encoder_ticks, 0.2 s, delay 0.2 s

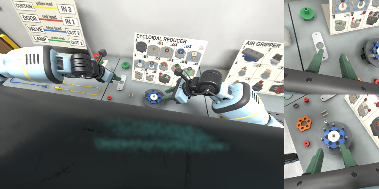R joints 48 39 -54 123 -117 73 -6, 374 -63 986, 18 56 -81, 95 -30 1, 42. L joints 94 64 -106 126 -129 47 48, 443 223 996, 53 -30 -80, -49 -87 0, 40. Torso joints 519. Base. Camera 78 12 1429, 53 9 -84, 17 -99 0
2599,2490,1439,3452,712,2883,1984,42,3116,2774,848,3478,575,2586,2593,40,519,0,0,2048

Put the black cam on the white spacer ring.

2477,2691,1493,3540,774,2776,1898,42,3116,2774,848,3479,575,2587,2594,40,519,0,0,2048
